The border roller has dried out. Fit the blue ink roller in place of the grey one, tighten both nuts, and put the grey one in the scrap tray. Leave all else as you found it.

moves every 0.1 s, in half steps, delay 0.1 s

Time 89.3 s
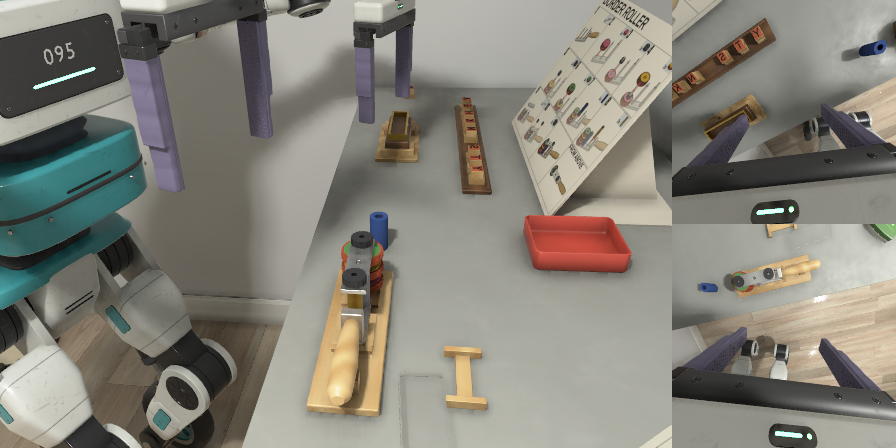C531 R474558382501600501450501413128e411520355 L521580485499600501452500412128e488541544

hold
R500494500 L500494500
R500482500e500482500 L500482500e500482500
R500466500e500464500 L500464500e500464500
R500452500e500456502 L500452500e500456498
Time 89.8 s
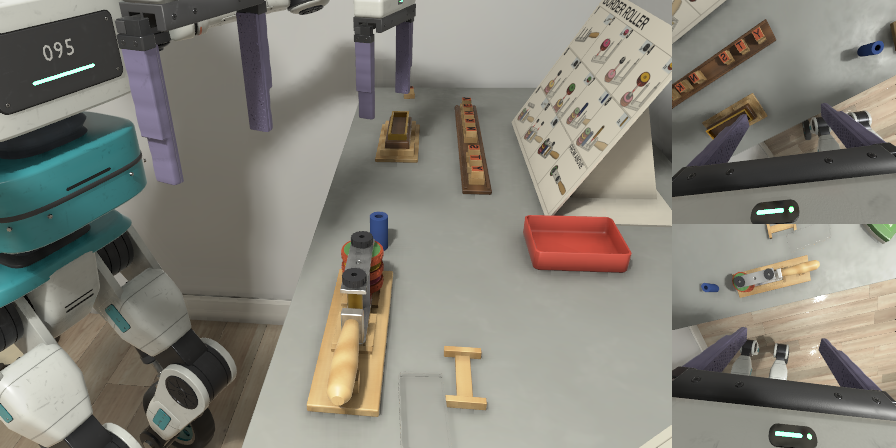C531 R474555382500600501450501413128e411518355 L522577485499600501452500412128e488539544

R500452500e500456504 L500454500e502458498
R500458500e500460502 L500458500e500462498
R500464500e500464500 L500464500e500464500
R500466500e500464498 L500466500e500464500
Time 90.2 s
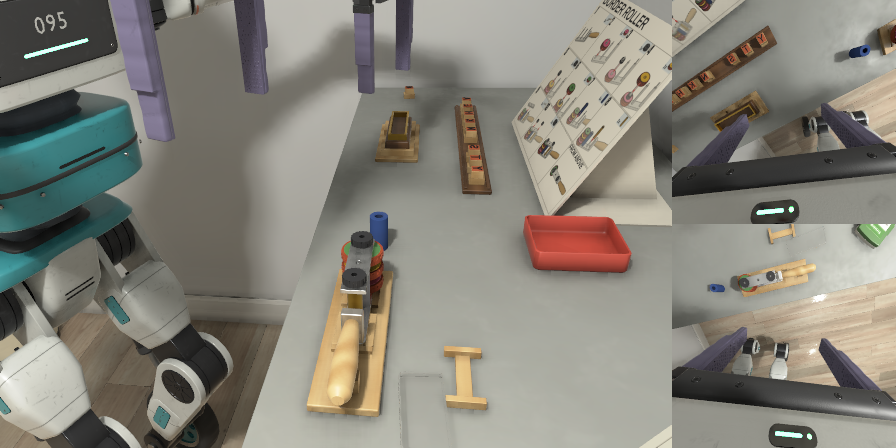C531 R474545382501600501450501413128e411509356 L521567485499600501452500412128e488530544

R500472500e500466496 L500472500e500464502
R500486500e499480494 L500486500e498476504
hold
hold
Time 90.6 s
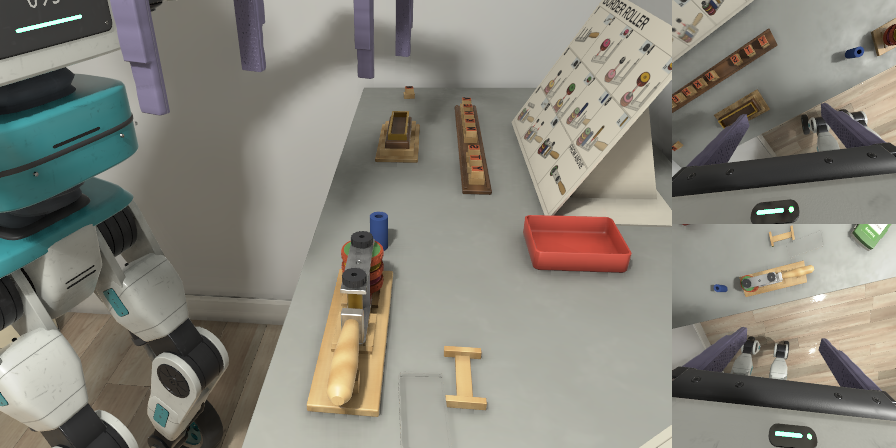C531 R474540382501600501450501413128e411502355 L521563485499600501452501412128e488523545

hold
hold
hold
B507500500
B519500500
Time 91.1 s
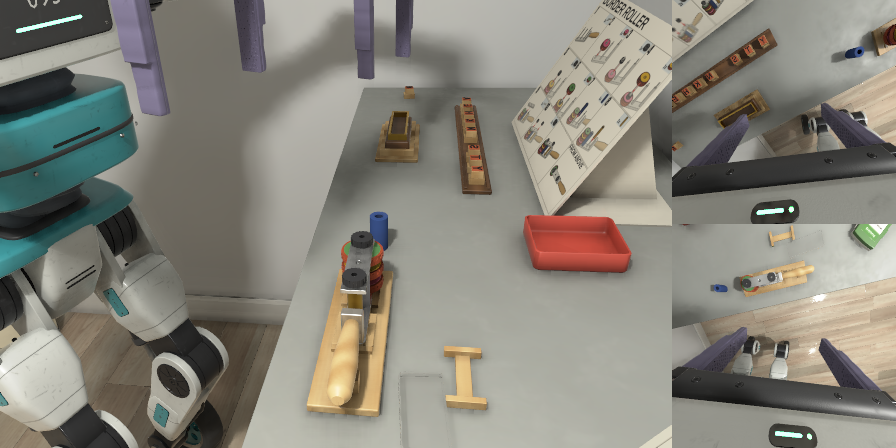C531 R474540382501600501450501413128e412502355 L522563485499600501452500412128e489523544

B533500500
B545500500
B554500500
B559500500
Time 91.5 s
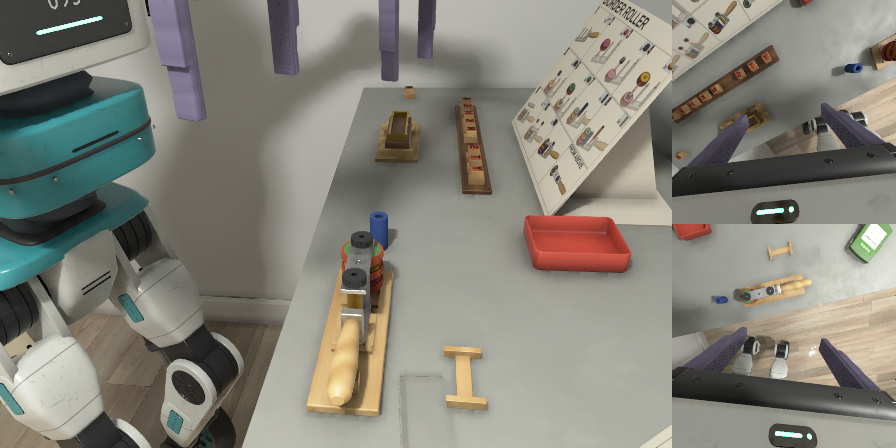C531 R488540374501600501450501413128e428502346 L535563477499600501452500412128e505523535

B559500500
B555500500
B548500499
B538500499
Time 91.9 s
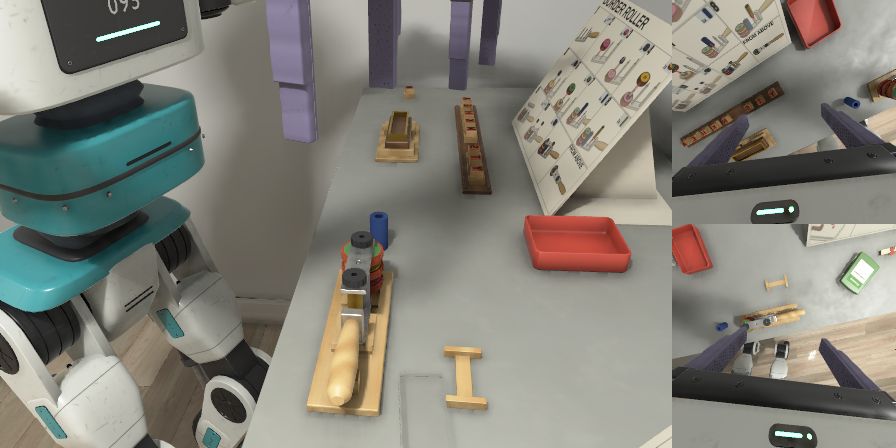C531 R510540361500600501450501413128e449502334 L558563464499600501452500412128e526523523

B524500500
B510500500
L496496502
hold
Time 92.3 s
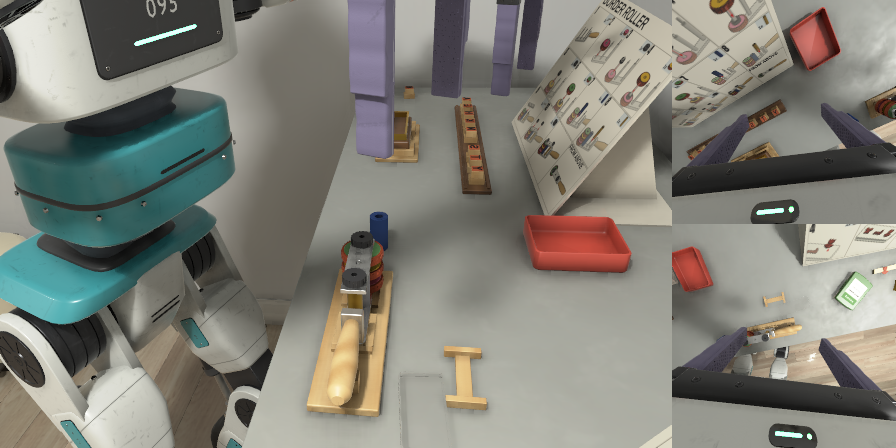C531 R518540357500600501450501413128e455502331 L566563460498600501452500412128e532523520

hold
hold
hold
hold
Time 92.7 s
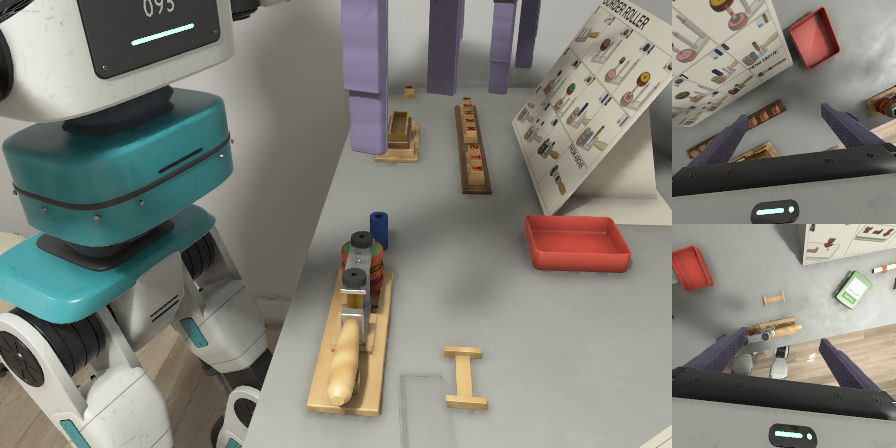C531 R518540357501600501450501413128e454502331 L565563460499600501452501412128e532523520

R499508508500524500460e490484499
R496516517500550500460e480464500
R493524527500578500460e476456505
R492530533500600500500e484472504
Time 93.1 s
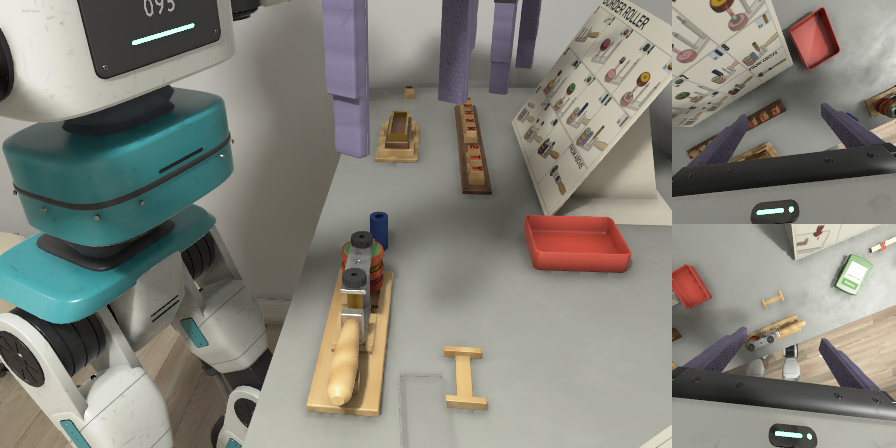C531 R517543360501600501423501436127e451496331 L565563460499600501452501412128e532523520

R490534535502610500460e492488501
R490536537502614500460e496492500
R490536537500614500460e497490504
R492536537500614500477e499488508
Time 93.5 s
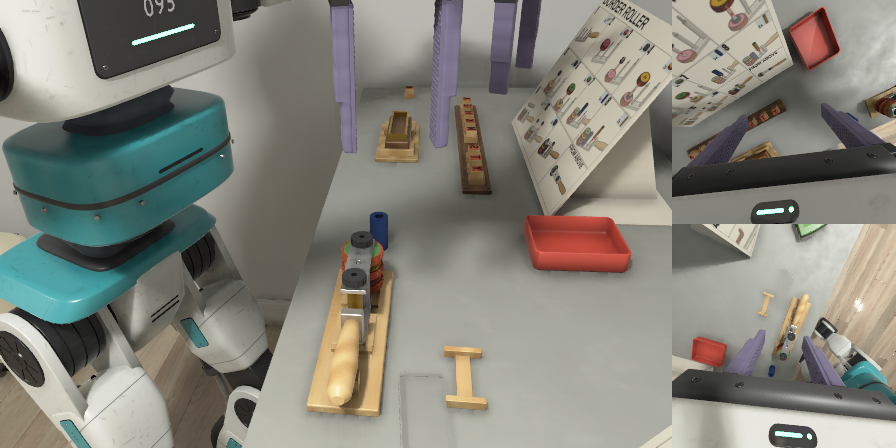C531 R515551368501600499401501516046e450493332 L565562460499600501452501412128e532523520

R492538535502616500500e499488508
R490536535502616500500e501490508
R490534537500612500500e505494509
R492534537500610498500e506492513
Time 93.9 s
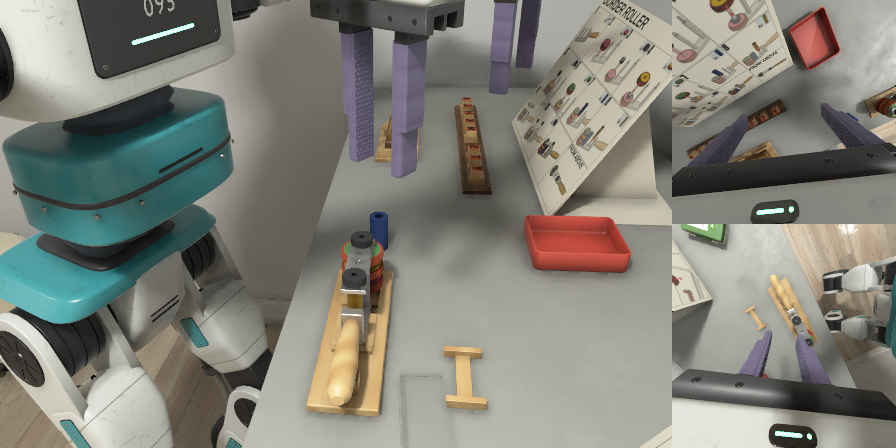C531 R512559377500600499449501586042e451491334 L565562460499600501452501412128e532523520

R492536535500612498500e504484518
R492536535502614500500e505480524
R492536537502616500500
R493534539500616500500
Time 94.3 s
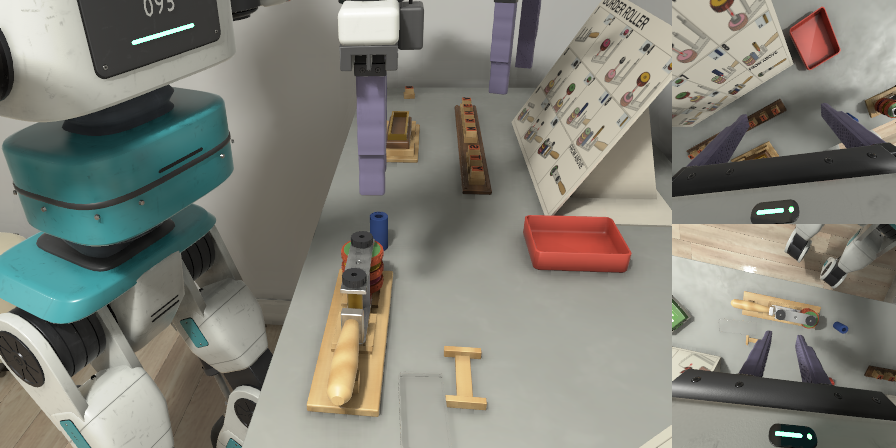C531 R511568385500600499532501595042e452487339 L565563460499600501452501412128e532523520

R492534537500616500500
R492534535500614500500
R490534535500612500500e506472546
R490532535500606500500e504470550
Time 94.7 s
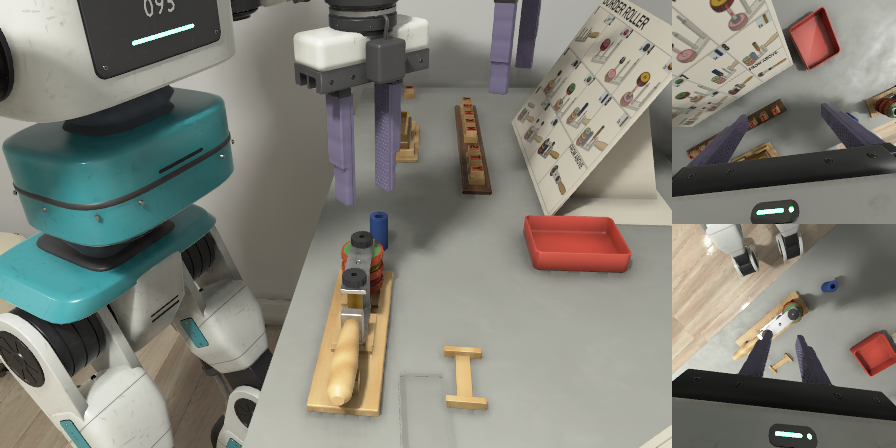C531 R509575393499600499593502537042e454482348 L565563460499600501452501412128e532523520

R493524527500584500500
R496516519500558500500
R499510508500530500500
R500504502500510500500
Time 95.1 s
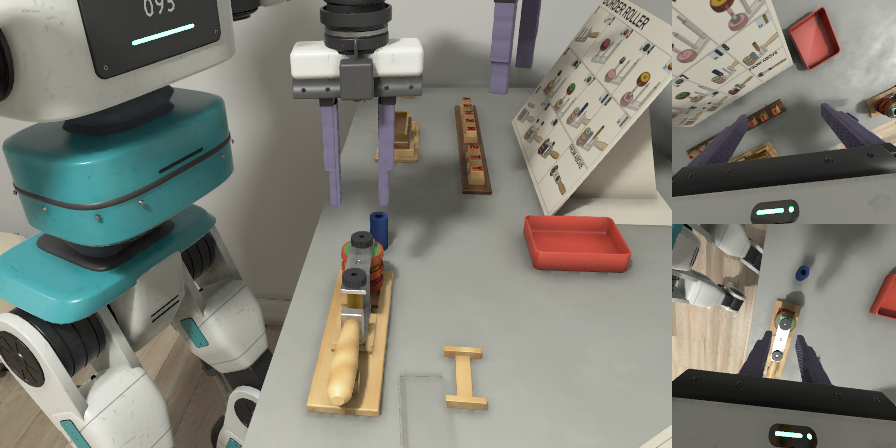C531 R508579398498600499600502491042e455478355 L565563460499600501452501412128e532523520

R500500500
hold
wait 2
R498510482500508500503
R493522461500518500500
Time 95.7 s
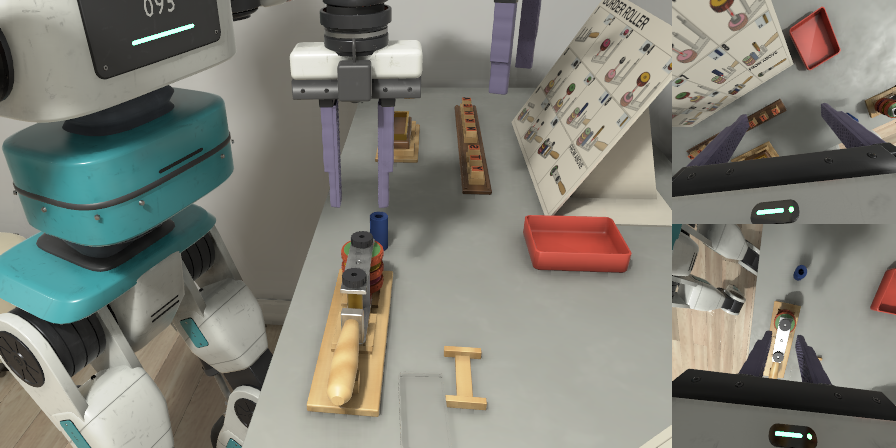C531 R508580398498600500599501489042e455478355 L565563460499600501452500412128e532523520

R491534441502526500500
R490538431502530500495
R491536443500526500500
R493532461498518500500
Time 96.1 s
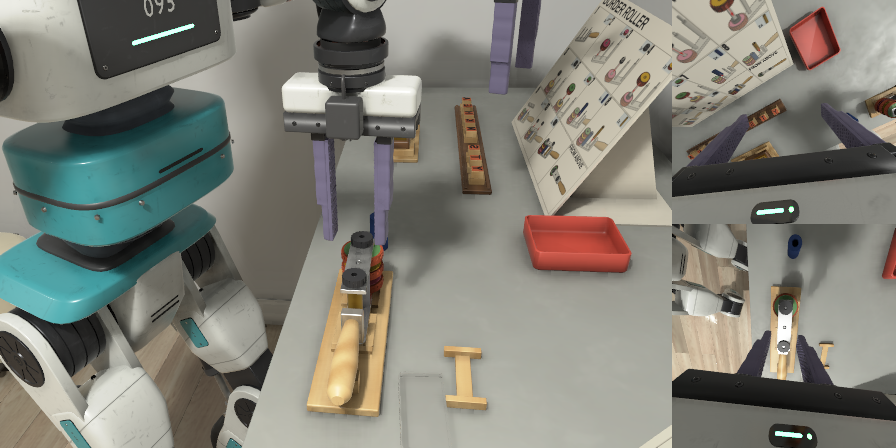C531 R506586386499600501596502472045e452479349 L565563460499600501452500412128e532523520

R496532480498510500505
R499530494
R500518500
hold
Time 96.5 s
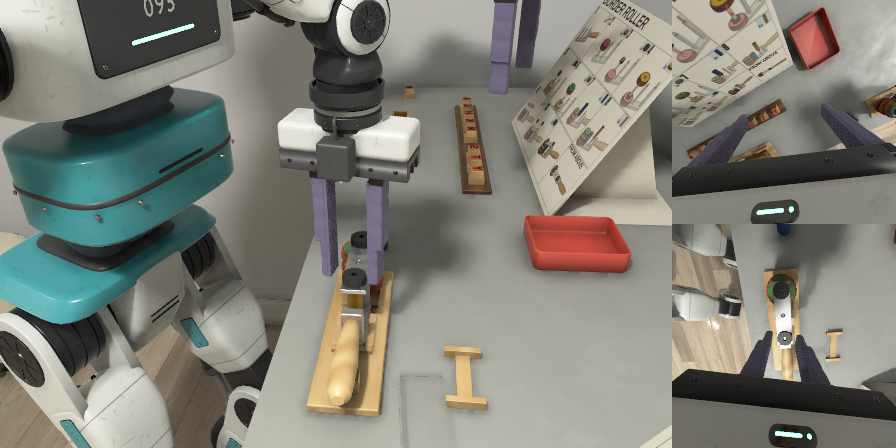C531 R505594381498600500593502464040e454482348 L565563460499600501452500412128e532523520

hold
R500500500500500498482
hold
hold
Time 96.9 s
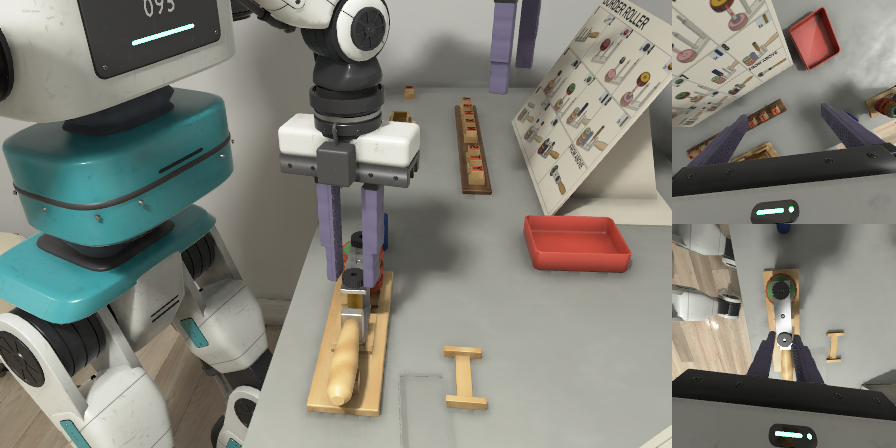C531 R506594381499600500593501464026e453481348 L565563460499600501452501412128e532523520

hold
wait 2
R500500500500452500500
R500500500500402500500
R500500500500386502500
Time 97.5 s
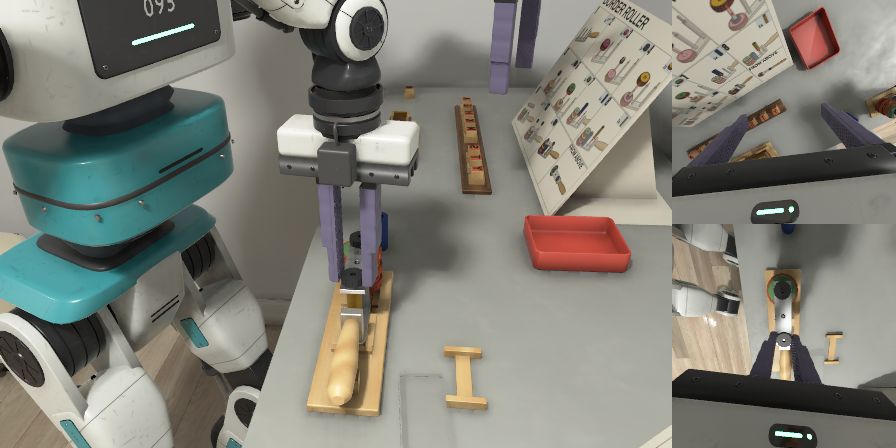C531 R505594381499600500599501488025e453484344 L565563460499600501452500412128e532523520

R500500500502386502500
R500500502502386500500
R500500502502384500500
R502500502502384500500
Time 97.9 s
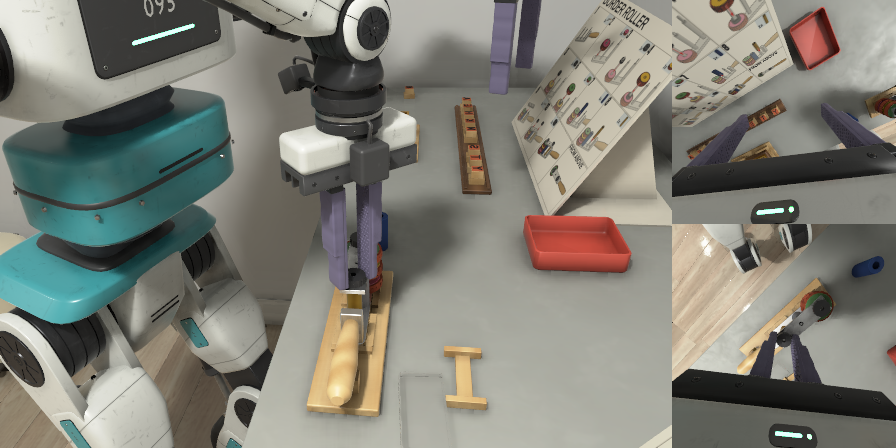C531 R505594381499600499573502568026e454492337 L565562460499600501452500412128e532523520

R500500502502386500500e500524480
R500500502502386498500
R500502502502386500500
R500502502502386500500
